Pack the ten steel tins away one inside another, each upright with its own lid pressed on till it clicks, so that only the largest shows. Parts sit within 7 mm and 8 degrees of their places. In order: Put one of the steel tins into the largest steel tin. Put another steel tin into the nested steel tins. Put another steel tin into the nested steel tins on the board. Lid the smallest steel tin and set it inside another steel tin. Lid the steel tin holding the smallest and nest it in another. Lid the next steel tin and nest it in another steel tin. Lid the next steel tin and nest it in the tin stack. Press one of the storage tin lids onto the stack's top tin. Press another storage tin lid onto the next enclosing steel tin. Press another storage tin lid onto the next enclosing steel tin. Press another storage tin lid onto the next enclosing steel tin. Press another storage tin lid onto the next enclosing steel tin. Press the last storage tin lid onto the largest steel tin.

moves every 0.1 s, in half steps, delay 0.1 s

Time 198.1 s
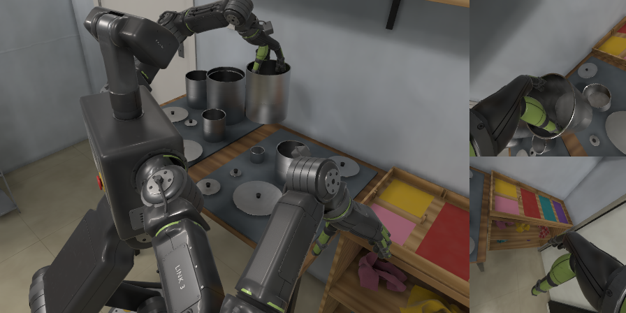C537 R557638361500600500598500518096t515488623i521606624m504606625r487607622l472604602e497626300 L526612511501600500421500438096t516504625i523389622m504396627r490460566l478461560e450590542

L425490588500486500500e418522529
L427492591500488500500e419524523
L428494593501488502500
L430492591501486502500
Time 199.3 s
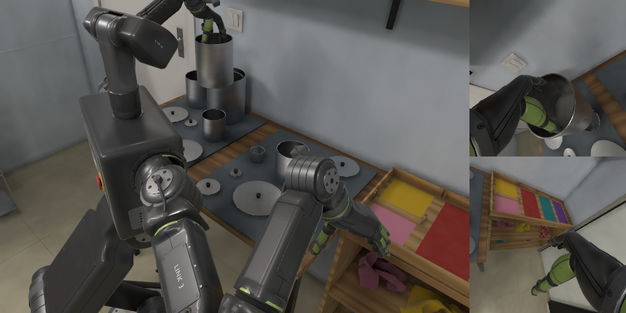C537 R557637361500600500598500518096t515488623i521606624m504606625r487607622l472604602e497626300 L483609568500600500440500420096t516504625i523389622m504396627r490460566l478461560e408607550

L508498553502496499500
L527500555
L537502559500496500500
L542500566
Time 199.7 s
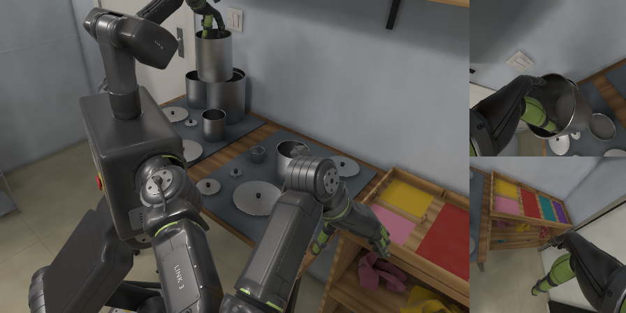C537 R557637361500600500598500518096t515488623i521606624m504606625r487607622l472604602e497626300 L484609580500600500442500418096t516504625i523389622m504396627r490460566l478461560e410606550

L543496570
L537496562
L529500548
L517510527
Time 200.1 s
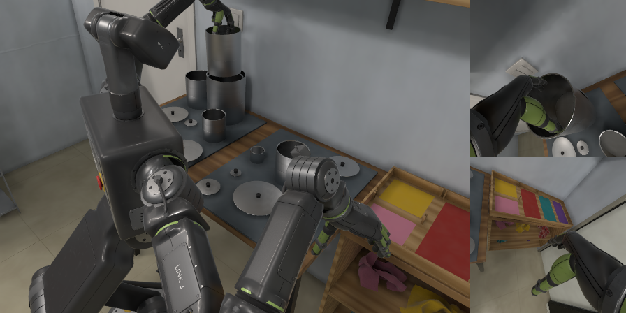C537 R557637361500600500598500518096t515488623i521606624m504606625r487607622l472604602e497626300 L493610594500600499443499418096t516504625i523389622m504396627r490460566l478461560e420603551

L508516511
L501512502
L499502498
hold
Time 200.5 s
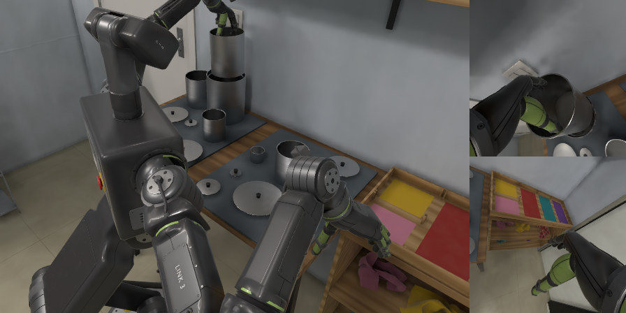C537 R557638361500600500598500518096t515488623i521606624m504606625r487607622l472604602e497626300 L495613599500600500443500418096t516504625i523389622m504396627r490460566l478461560e422604551

hold
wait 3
L499498498
L500498497
hold
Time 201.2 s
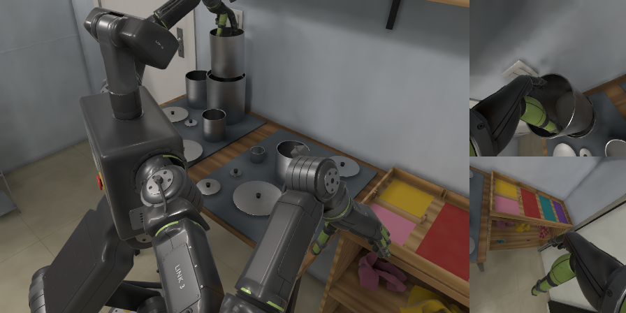C537 R557637361500600500598500518096t515488623i521606624m504606625r487607622l472604602e497626300 L495613599500600500443500418096t516504625i523389622m504396627r490460566l478461560e422604551

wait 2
L493506500502500503500
L488518501505500507500
L490526500
L496524498502502503500
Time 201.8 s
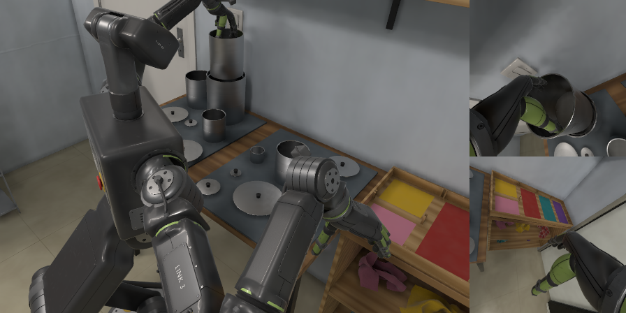C537 R557638361500600500598500518096t515488623i521606624m504606625r487607622l472604602e497626300 L494616599498600501443500418096t516504625i523389622m504396627r490460566l478461560e421605551

L498518497
L499512496500500500500
L500512497
L500510500
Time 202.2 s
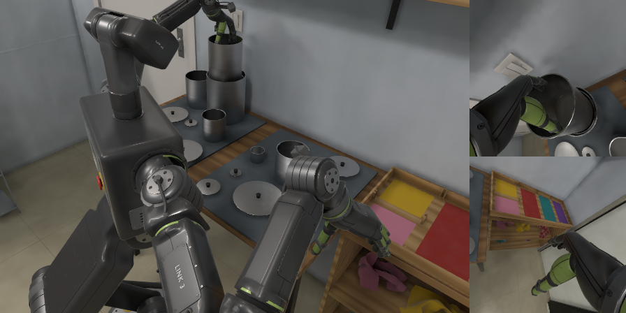C537 R557637361500600500598500518096t515488623i521606624m504606625r487607622l472604602e497626300 L494621599496600502443500418096t516504625i523389622m504396627r490460566l478461560e419607551

L498504501
hold
hold
hold
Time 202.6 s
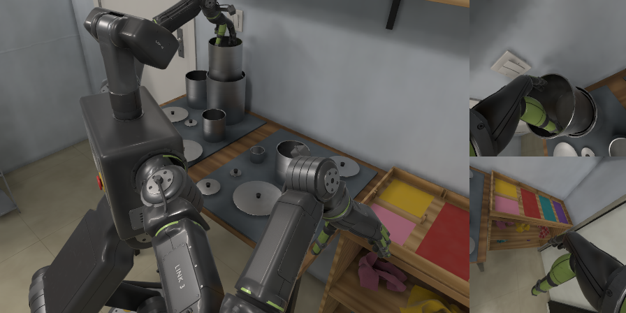C537 R557637361500600500598500518096t515488623i521606624m504606625r487607622l472604602e497626300 L494623599497600502443500418096t516504625i523389622m504396627r490460566l478461560e419608552

hold
L502512499
L503528500
L503544500498500501500
L502552499
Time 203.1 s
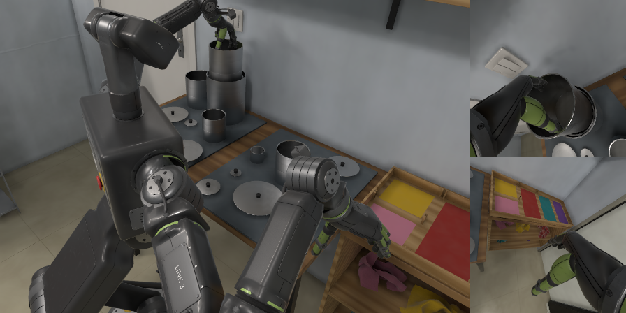C537 R557638361500600500598500518096t515488623i521606624m504606625r487607622l472604602e497626300 L494627599496600502443500418096t516504625i523389622m504396627r490460566l478461560e418609552

L500566497
L500574500
L498578501e477518499
L495578503
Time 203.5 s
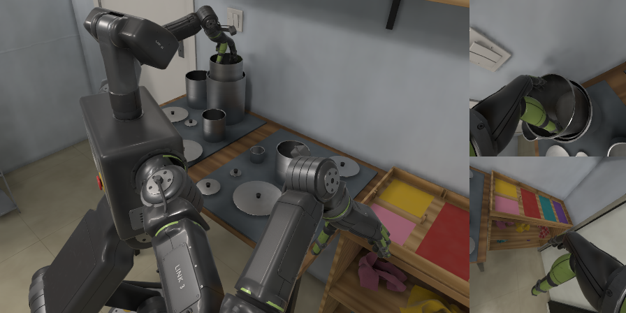C537 R557637361500600500598500518096t515488623i521606624m504606625r487607622l472604602e497626300 L495642599496600501443499418096t516504625i523389622m504396627r490460566l478461560e415614552

L497572500
L499566496
L501554494
L500542497
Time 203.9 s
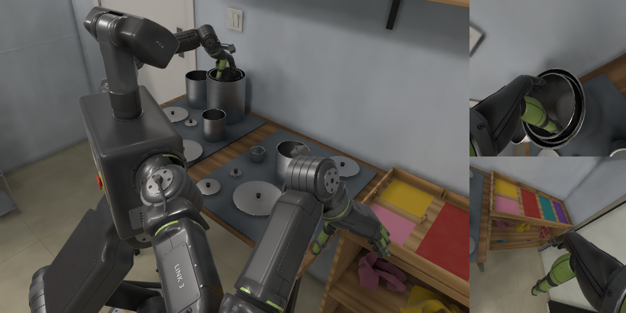C537 R557637361500600500598500518096t515488623i521606624m504606625r487607622l472604602e497626300 L494658599496600501443499418096t516504625i523389622m504396627r490460566l478461560e411618552

L499528498
L496518498
L498508497
L499500498
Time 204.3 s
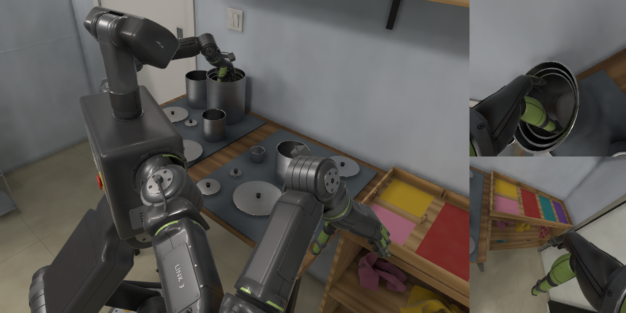C537 R557637361500600500598500518096t515488623i521606624m504606625r487607622l472604602e497626300 L494665599496600501443499418096t516504625i523389622m504396627r490460566l478461560e410620552

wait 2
L500498500t499501499i500513503m502504498
L503498500t499492499i501521503m502510498
Lt499492499i500521503
L500496500i500515501m501512500
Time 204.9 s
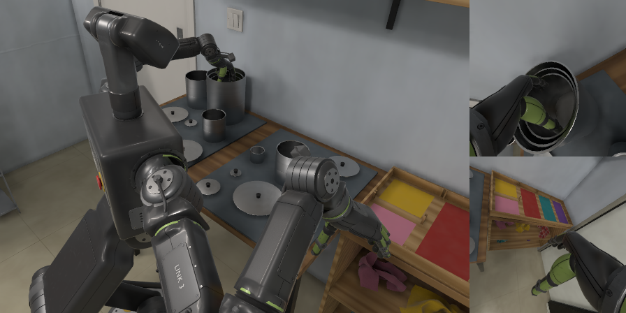C537 R557637361500600500598500518096t515488623i521606624m504606625r487607622l472604602e497626300 L494665599496600502443499418088t515504625i524401625m506401625r490460566l478461560e410620552

L500494500t500495500i500506500m500512500
L500488500t500500498i500505500m500506500
L500480500t500499498i500503500m500505500
L498468501t500499500i500504500m500503500
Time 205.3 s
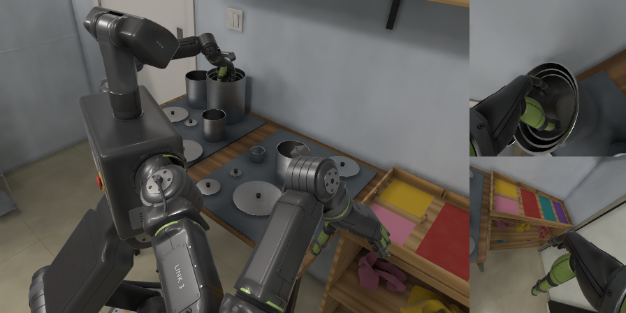C537 R557637361500600500598500518096t515488623i521606624m504606625r487607622l472604602e497626300 L495664599496600501443499418065t515495625i524415625m506414625r490460566l478461560e411620552

L498454501t501484500i499510500m500511499r500500498l501499498
L501440502t500496500i500501500m500501500r501500500l501500500
L498434501t500501499m500499500r500500501
L496436501500498500500t499504500i501495500m500496501r500500501l500500501
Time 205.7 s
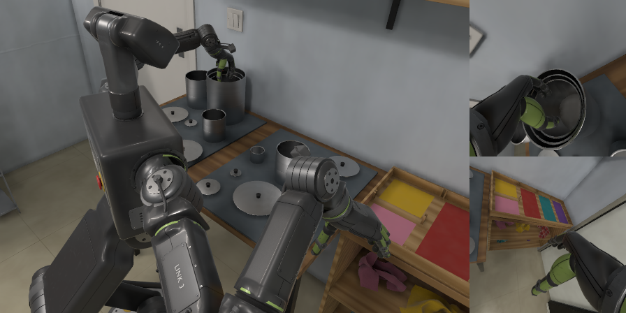C537 R557637361500600500598500518096t515488623i521606624m504606625r487607622l472604602e497626300 L495655600496600501443499418049t516486625i523422625m506421625r490460565l479461559e412618552

L489446505500494500500m500498500e500480497
L481454511500492500500t500499500i500499500
L469460522499486498500
L460466531499484498500
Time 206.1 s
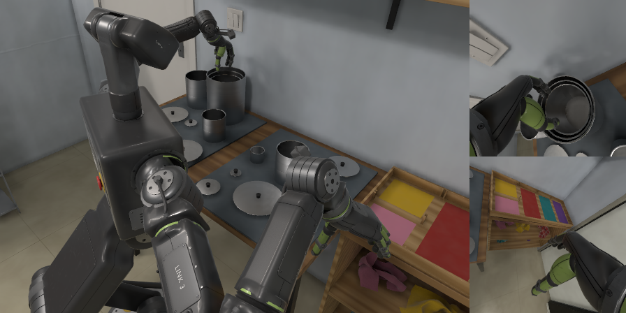C537 R557638361500600500598500518096t515488623i521606624m504606625r487607622l472604602e497626300 L492643601496600501446499416058t515490625i524417625m506417625r490460566l479461560e413614552

L455476537500482500500
L453488541502480499500
L447506550500476497500
L441522559500472497500
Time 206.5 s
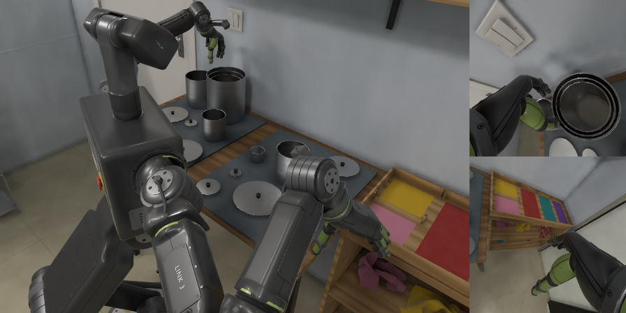C537 R557637361500600500598500518096t515488623i521606624m504606625r487607622l472604602e497626300 L482638610498600501459500409057t515489624i524417625m506417625r490460566l479461560e410614551

L443534558499472498500
L450542550500474500500
L452548544502476499500
L455552537502476499500
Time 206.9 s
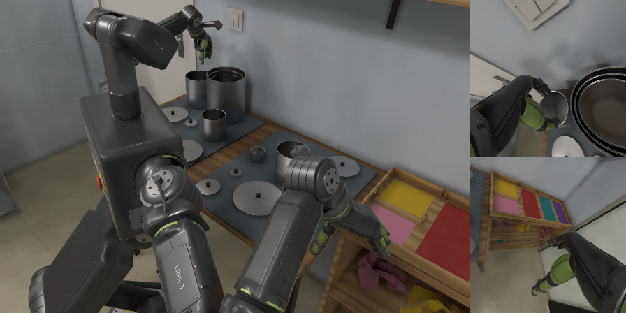C537 R557637361500600500598500518096t515488623i521606624m504606625r487607622l472604602e497626300 L472645621499600499476499403057t515489624i524417625m506417625r490460566l479461560e408616551

L467548526502480499500
L482544516502486499500
L491540509500492500500
L497534502
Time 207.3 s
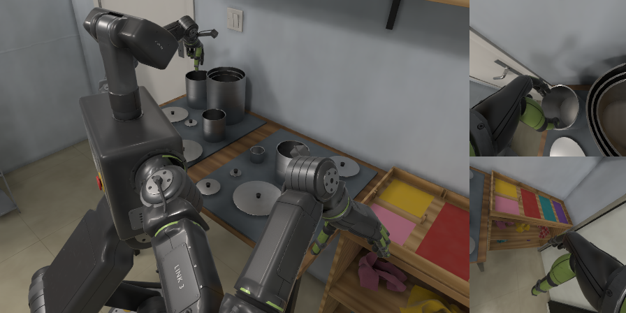C537 R557637361500600500598500518096t515488623i521606624m504606625r487607622l472604602e497626300 L464657627500600500491500400057t515489624i524417625m506417625r490460566l479461560e406619551

L502518499
hold
hold
hold
hold
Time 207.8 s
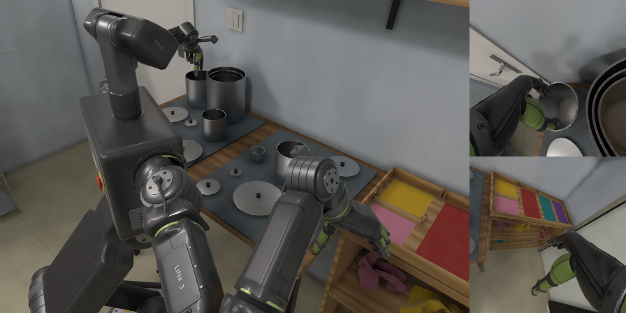C537 R557637361500600500598500518096t515488623i521606624m504606625r487607622l472604602e497626300 L464660627500600500492500400057t515489624i524417625m506417625r490460566l479461560e406619551

hold
L502498499
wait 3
L500508500
L500520500
L500528500
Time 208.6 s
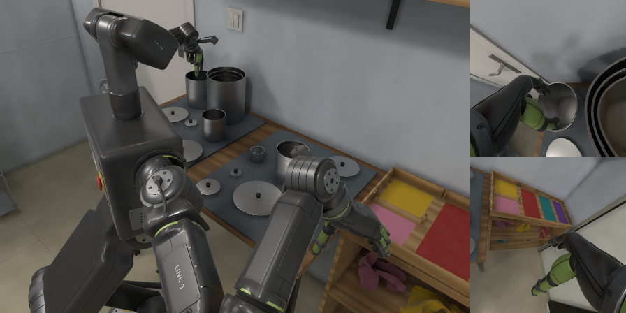C537 R557637361500600500598500518096t515488623i521606624m504606625r487607622l472604602e497626300 L464662627500600500492500400057t515489624i524417625m506417625r490460566l479461560e406619551

L500530500
L500526500
L499518498
L499508498
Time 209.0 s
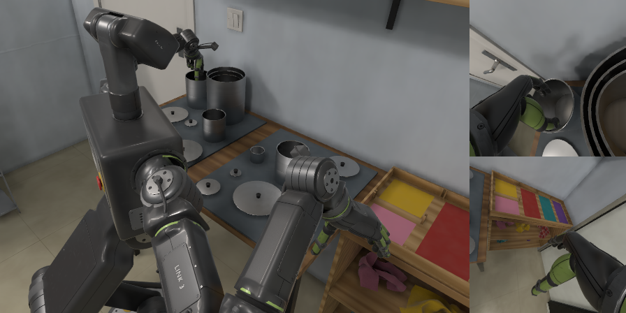C537 R557637361500600500598500518096t515488623i521606624m504606625r487607622l472604602e497626300 L464668628500600500492500400057t515489624i524417625m506417625r490460566l479461560e406621551

hold
hold
L500500500t500506500i500494500m500494500
L500504500t500518500i500482500m500482500
Lt500520499i500481500m500478500
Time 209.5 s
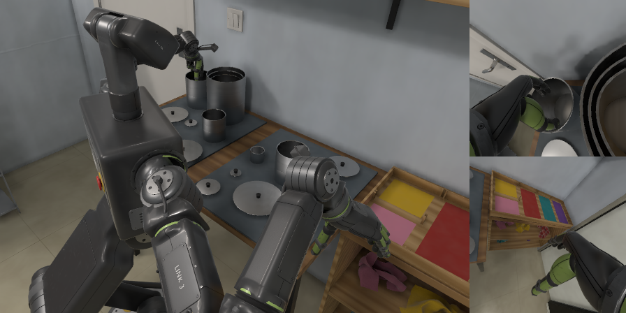C537 R557637361500600500598500518096t515488623i521606624m504606625r487607622l472604602e497626300 L464669628500600500492500400064t515493625i524414626m506413625r490460566l479461560e406621551

Lt500515498
Lt501519496i500494499m500484499
L500498497502500499500t501522494i500497499m500482497
Lt502525492m499481496
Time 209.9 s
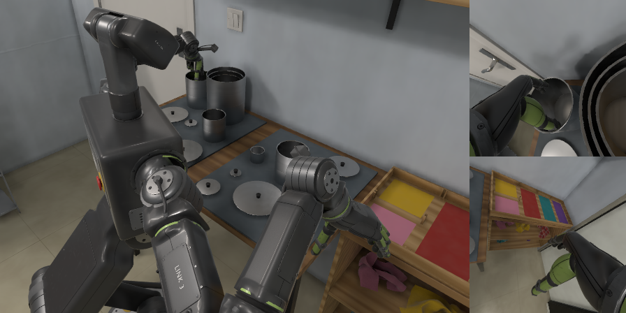C537 R557637361500600500598500518096t515488623i521606624m504606625r487607622l472604602e497626300 L464670628500600500492500400081t514497626i524396625m507405627r490460566l479461560e406621551

L500498500t502528491m499479496
L500496500t502531489m499476494
L502492499t502533488i500497499m499474494
L502486499t502535487m499472493
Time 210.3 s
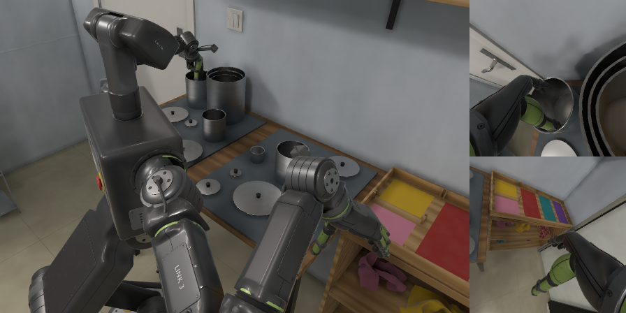C537 R557637361500600500598500518096t515488623i521606624m504606625r487607622l472604602e497626300 L464669628500600500492500400081t514497626i524396625m507405627r490460566l479461560e405621551

L502476499t502536487m498470492
L499462498t503538485i500496499m498468491
L497450500t504540483i500495498m498467489e504486499
L499438498t506542481m498465487e506480501
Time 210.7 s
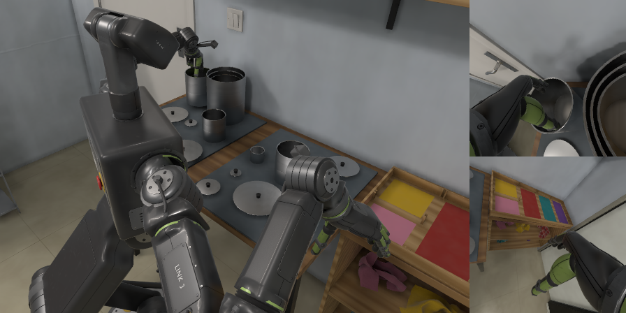C537 R557637361500600500598500518096t515488623i521606624m504606625r487607622l472604602e497626300 L464664628500600500492500400082t513497626i523396625m507404628r490460566l479461560e405620551

L500426497t506543481m498464487
L499412496t507543480i501494498m498461486
L495402493i501493497
L490396490500502500500t506545480m498461486
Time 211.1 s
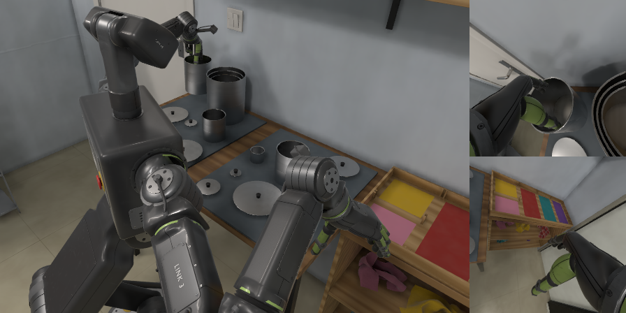C537 R557637361500600500598500518096t515488623i521606624m504606625r487607622l472604602e497626300 L464645627501600500492500400082t515497627i523396625m507404627r490460566l479461560e408616551

L482398486500506500500t506545479i501493497
L474404477500510500500t506545480m497461486
L470414468500514500500t504545480
L470426465500516500500t504545480m497460485
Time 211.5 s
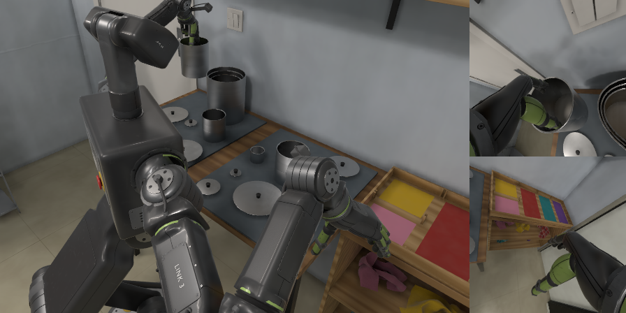C537 R557637361500600500598500518096t515488623i521606624m504606625r487607622l472604602e497626300 L460628624501600500487500401082t516497627i523396625m507404628r490460566l479461560e408612551

L476436466500516500500t505545480i501493497
L487446468501514502500t505546480i501493497
L497456465500512503500
L513468459498514501500
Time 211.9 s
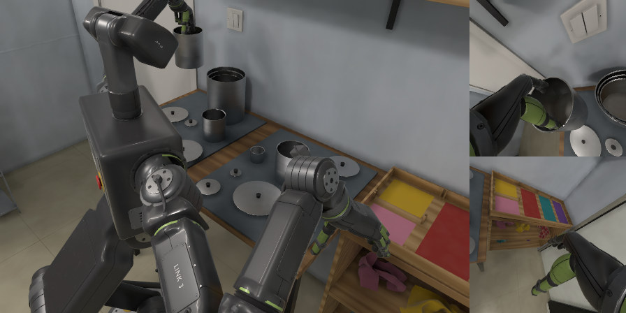C537 R557637361500600500598500518096t515488623i521606624m504606625r487607622l472604602e497626300 L455615617500600500476501403082t516496627i524395624m507403628r490460566l479461560e404611550

L527478451500516500500t504547479i501493497m496461485
L541488444500516500500t505547479
L551494437500518500500t504547479e496496498
L555496432500520500500t505547479
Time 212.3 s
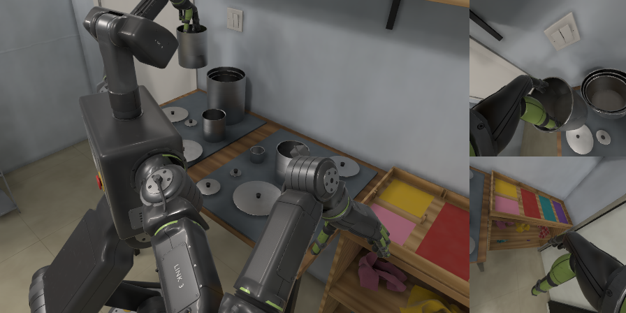C537 R557637361500600500598500518096t515488623i521606624m504606625r487607622l472604602e497626300 L462612606500600500465500406082t516496627i523395624m506402628r490460566l479461560e404610550

L556496431499520498500t506547479
L557500442499518498500
L556500458500514500500
L552502480500512500500i502493497
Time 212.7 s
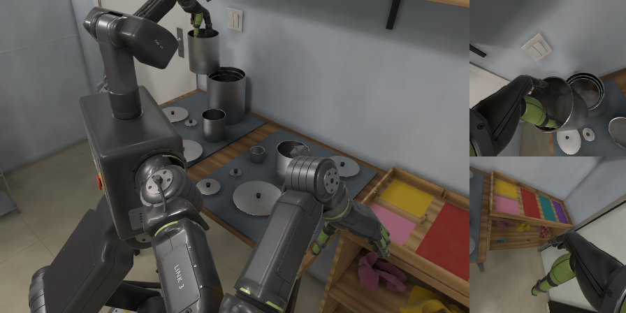C537 R557637361500600500598500518096t515488623i521606624m504606625r487607622l472604602e497626300 L474612593500600500452500412082t517495627i523394624m506402628r490460566l479461560e405610550

L550504499499512498500
L555504515499510498500
L560504526500508500500
L560504526500506500500m496462485
